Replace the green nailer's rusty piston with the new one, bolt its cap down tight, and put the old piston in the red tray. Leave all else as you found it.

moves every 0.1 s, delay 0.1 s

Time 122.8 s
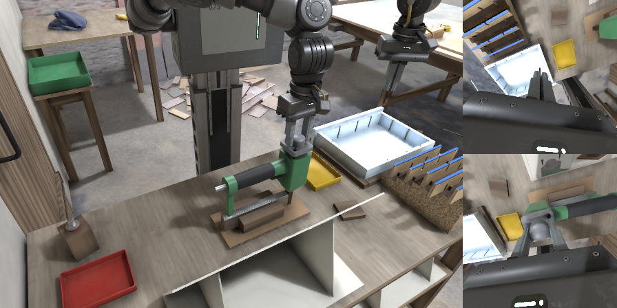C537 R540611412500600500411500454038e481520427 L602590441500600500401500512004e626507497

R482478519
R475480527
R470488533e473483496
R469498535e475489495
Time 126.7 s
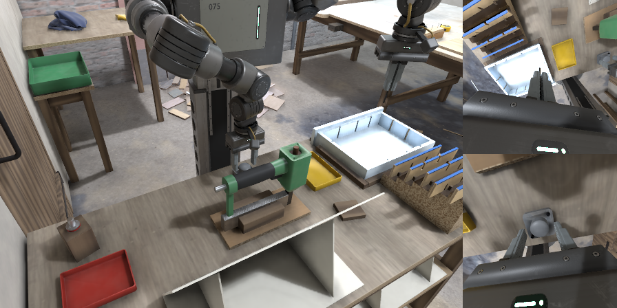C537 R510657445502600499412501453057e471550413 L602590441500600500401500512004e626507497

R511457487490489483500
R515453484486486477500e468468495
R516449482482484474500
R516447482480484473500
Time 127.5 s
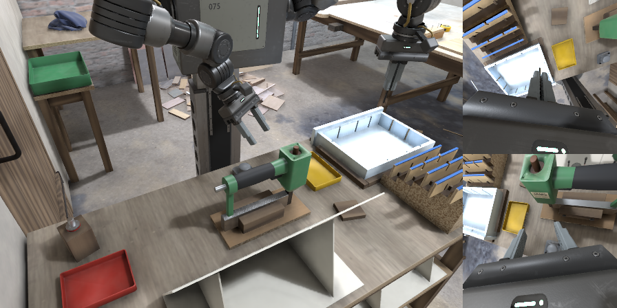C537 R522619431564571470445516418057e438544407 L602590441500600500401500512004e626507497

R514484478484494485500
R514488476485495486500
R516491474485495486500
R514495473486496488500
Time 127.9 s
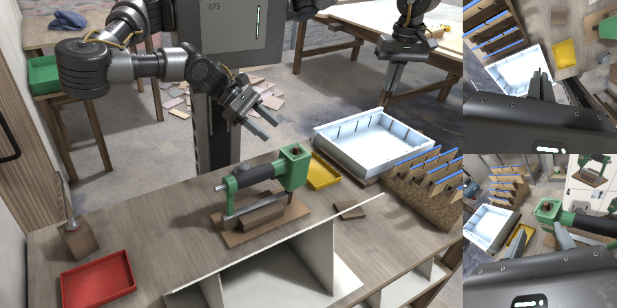C537 R528612423580548463455507411057e416577410 L602590441500600500401500512004e626507497

R510496478489498491500
R507498486494499494500
R505500494497499497500
hold
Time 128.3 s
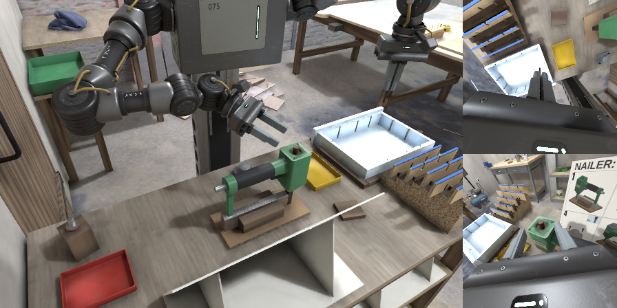C537 R532611415585535461458500409057e411591415 L602590441500600500401500513004e626507497

hold
hold
R503502498500500500472
R507504496e507501499
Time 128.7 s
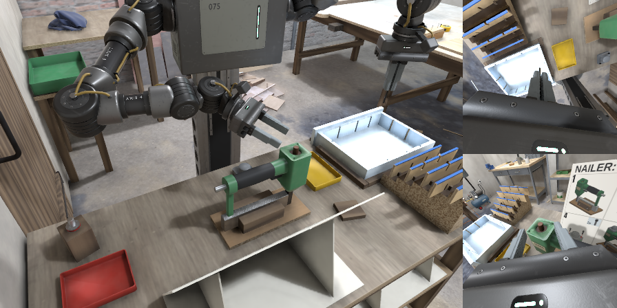C537 R532611415585534461458500409057e411592415 L602590441500600500401500513004e626507497

R513508494e511504499
R516510493e514506499
R516509493
R512507494
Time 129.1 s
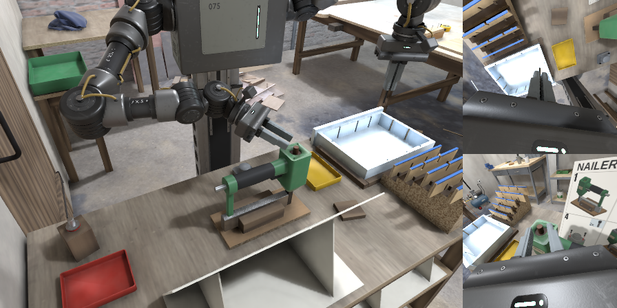C537 R538614412585534461459499409029e416594415 L602590441500600500401500512004e626507497

R509503496
R505502498
R503500499
hold
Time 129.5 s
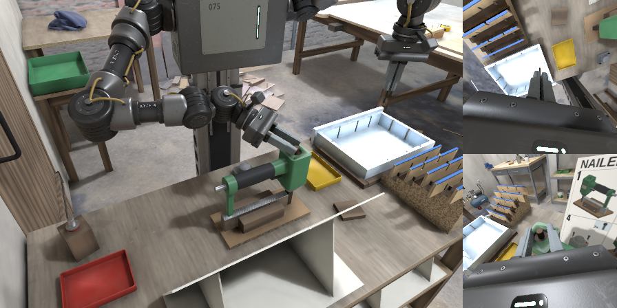C537 R541616410585534461458499409029e419595415 L602590441500600500401500512004e626507497

hold
hold
R499500500500500500472
hold
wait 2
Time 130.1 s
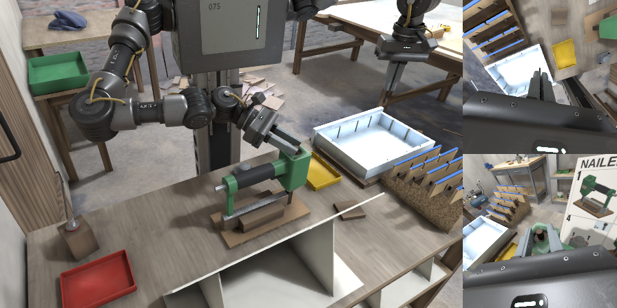C537 R541616410585534461459499409018e418595415 L602590441500600500401500512004e626507497

R500500500
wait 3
R500499500
R500496501
R500491501
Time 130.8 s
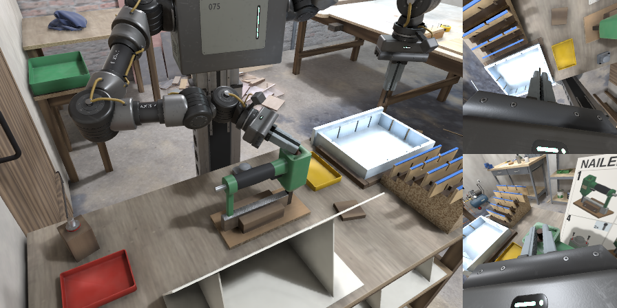C537 R541616410585534461458499409013e419595415 L602590441500600500401500512004e626507497

R499485501
R499476500
R499466499
R499459500
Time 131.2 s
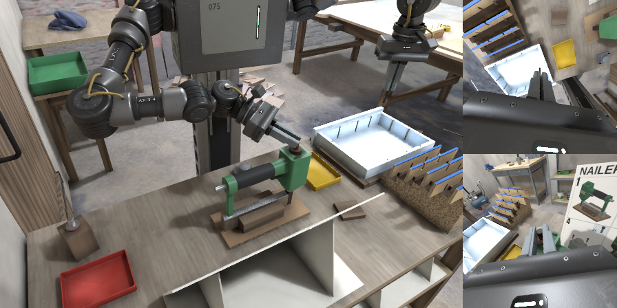C537 R541608411586534461459500409013e420586411 L602590441500600500401500512004e626507497

R498458501
R492461498500500503500e502442488
R484469493499499507500e495439493
R471481486498499512500e484441499
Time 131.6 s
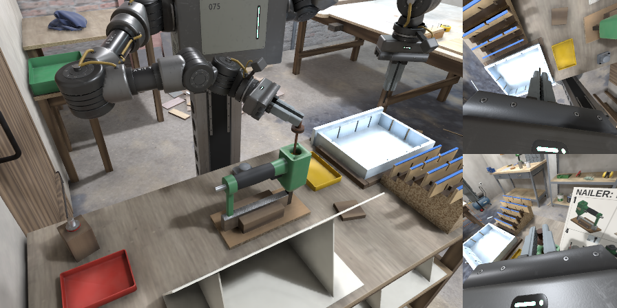C537 R539592410585536461459498409013e420565407 L602590441500600500401500512004e626507497

R460493482497498517500
R450501478495498521500
R443507476495498523500
R438509474495497525500
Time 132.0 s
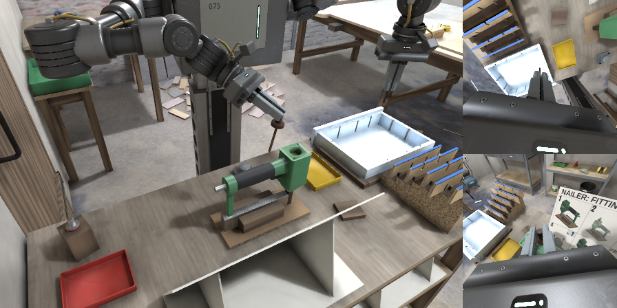C537 R522590403575553460463484408013e408548410 L602590441500600500401500512004e626507497

R438511473496496525500
R440514473497495525500e472481514
R443518473498494524500
R445521472498493524500
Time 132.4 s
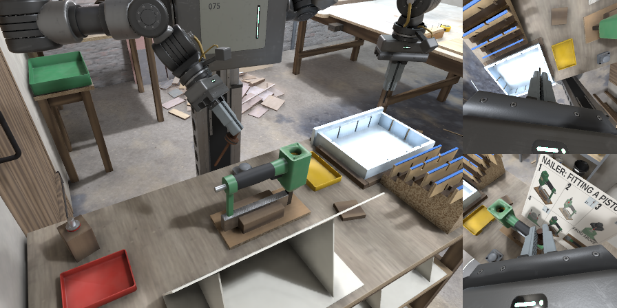C537 R497594392556573461477469408013e397541416 L602590441500600500401500512004e626507497

R446525471499493524500
R447528472500492524500
R447530473502492524500
R445531473502491524500e503498499
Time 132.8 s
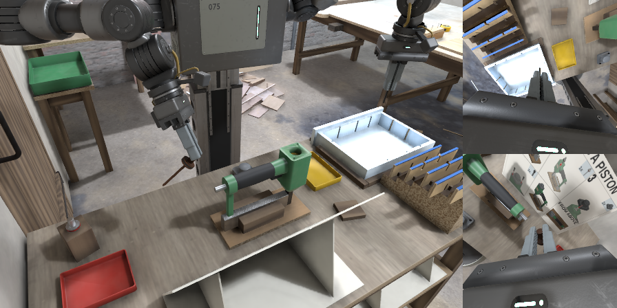C537 R475605381533588465498464407013e393541417 L602590441500600500401500512004e626507497

R444532473503491524500e506491499
R444532473503491524500e510492497
R446533474504490523500e515492495
R453535477505490522500e524498490
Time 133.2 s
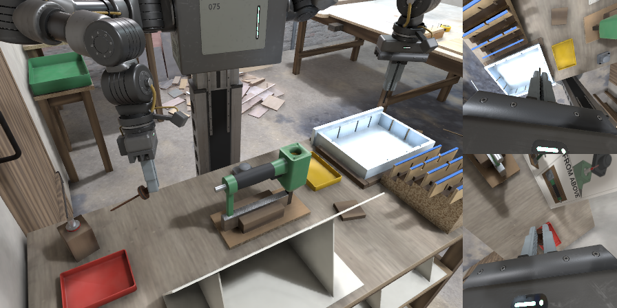C537 R453617370507596473521472406013e397538416 L602590441500600500401500512004e626507497

R459538478506490522500e531507486
R467544480506491521500e537518483
R474548481506492519500
R481546483505493515500
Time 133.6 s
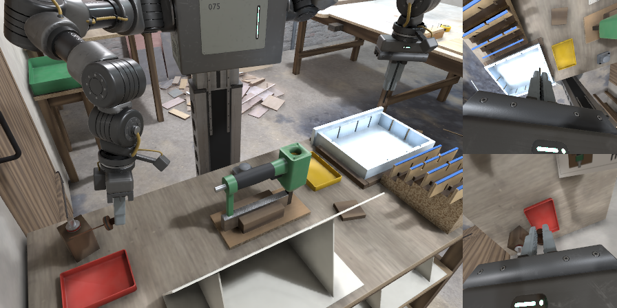C537 R437634361482596481539489408013e410544410 L602590441500600500401500512004e626507497

R486539485504494511500
R492528490502496506500
R496519494501498503500
R499509497
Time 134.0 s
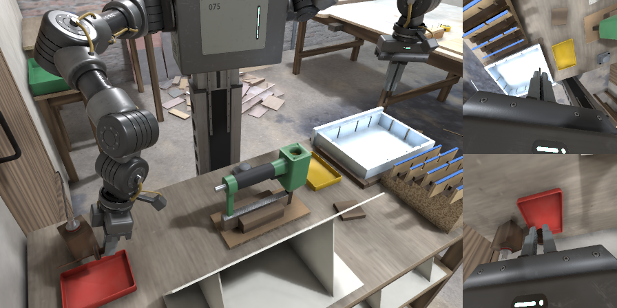C537 R431648356470594485545500411013e419552407 L602590441500600500401500513004e626507497

hold
R500501500499500500500
hold
hold
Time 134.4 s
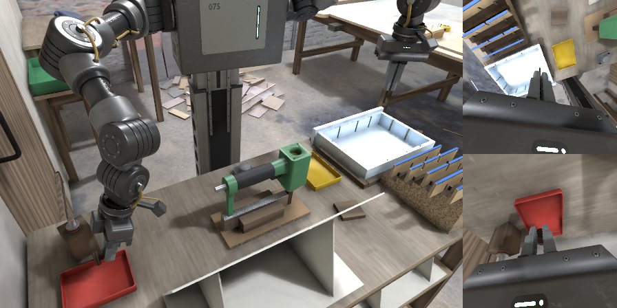C537 R431649355470594484545500411013e420553407 L602590441500600500401500513004e626507497

R502505500
R503511500
R504520500
R504526499
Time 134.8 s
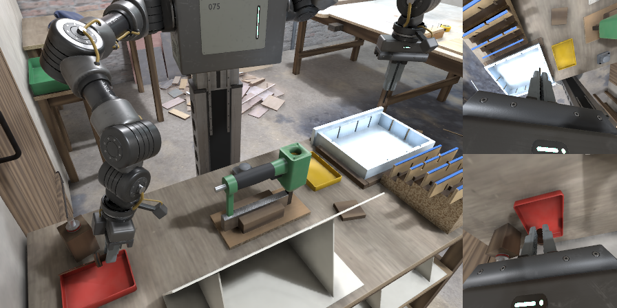C537 R432652355470594484545500411013e421556407 L602590441500600500401500512004e626507497

R504528500
R503525500
R502517500
R500511500
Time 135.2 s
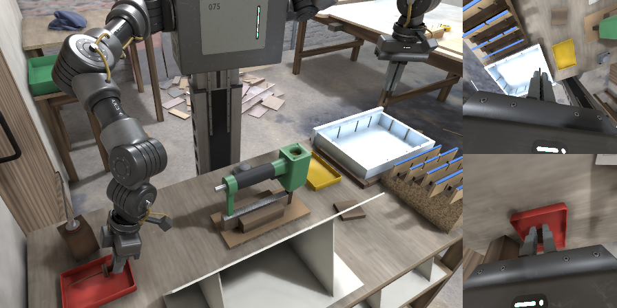C537 R433663355470594485545500411013e425563406 L602590441500600500401500512004e626507497

R500506500
R500504500
hold
hold
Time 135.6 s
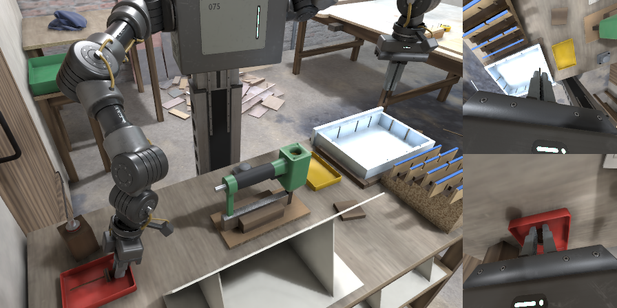C537 R433665355470594484545500411013e425565407 L602590441500600500401500512004e626507497

R500501500500500500522
hold
hold
hold
hold
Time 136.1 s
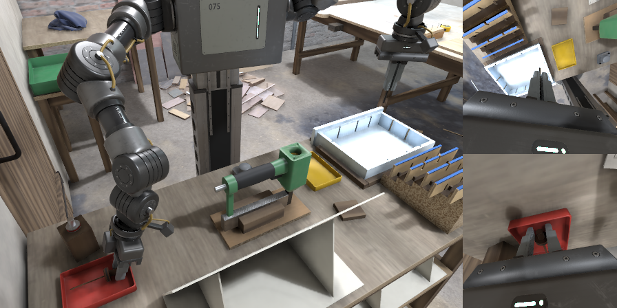C537 R433665355469594484545500411035e425565407 L602590441500600500401500512004e626507497

hold
hold
hold
R500499500
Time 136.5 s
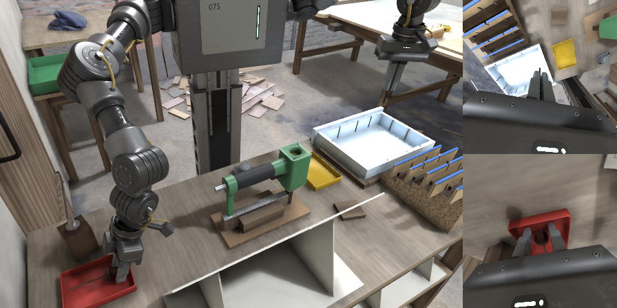C537 R433665355470594484545500411035e425565407 L602590441500600500401500512004e626507497

R500496500
R501491501
R501483501
R500475502500502499500
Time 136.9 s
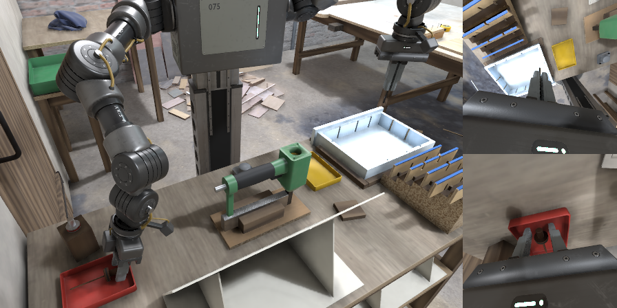C537 R433663355470594484545500411035e424562406 L602590441500600500401500512004e626507497

R496471504500507497500
R491470508499512495500
R484473512498519493500
R479475515497526490500
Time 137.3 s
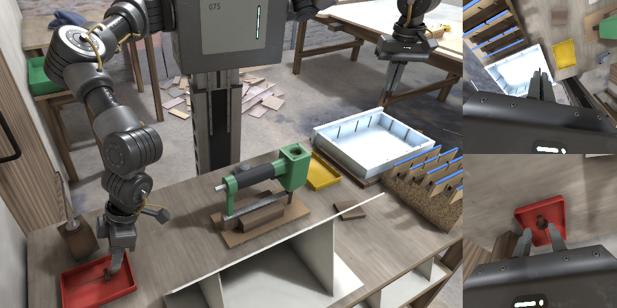C537 R431652357473595486535496406035e415554408 L602590441500600500401500512004e626507497

R474479516497531489500
R471481517497534488500
R470482517498535488500e456490518
R470481517499535489500e460489519
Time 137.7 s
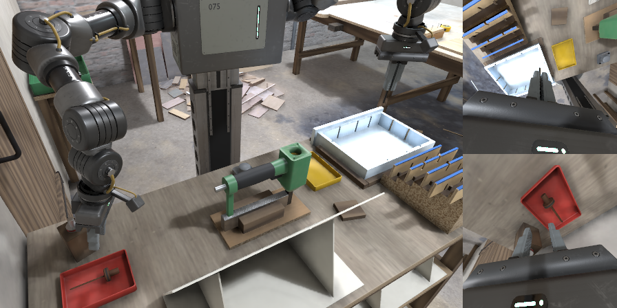C537 R421643364483598492490490401035e397550414 L602590441500600500401500512004e626507497

R471480518501535489500e463490520 L500500500
R473480518502533490500e466489521
R474481516502530492500e471489520
R478484514502524494500e475494518
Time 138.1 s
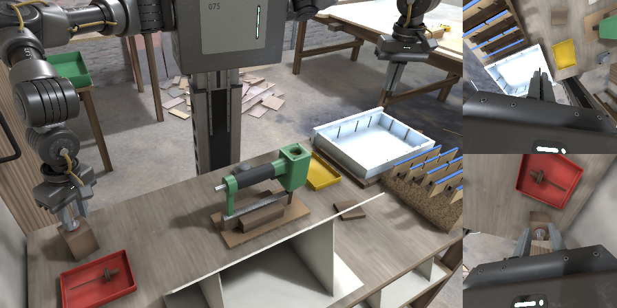C537 R409635371495600498445495417035e382546423 L602590441500600500401500512004e626507497

R484489510502516496500
R489493506501509497500
R495497502
R498499501
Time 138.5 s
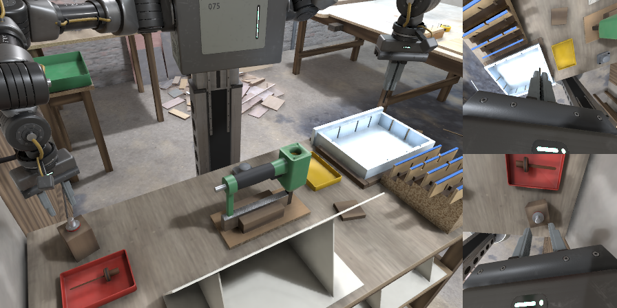C537 R403631375501600500429500430035e377545427 L602590441500600500401500512004e626507497

hold
hold
R500505500
R501511500
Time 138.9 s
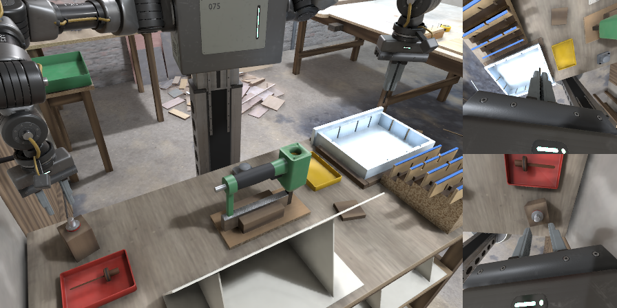C537 R403631375500600500429500430035e377546427 L602590441500600500401500512004e626507497

R502518501500501500500
R503522501
R503523501
R502519500
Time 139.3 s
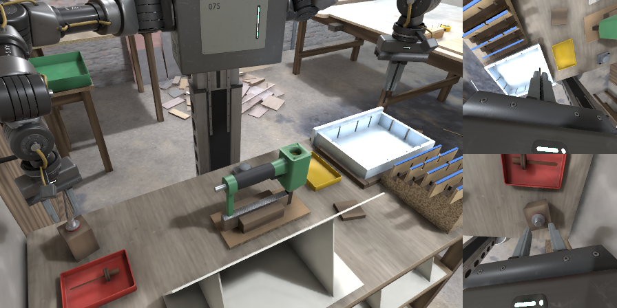C537 R404640375500600500428500431035e378550426 L602590441500600500401500513004e626507497

R501513501
R500508501
hold
R500501500
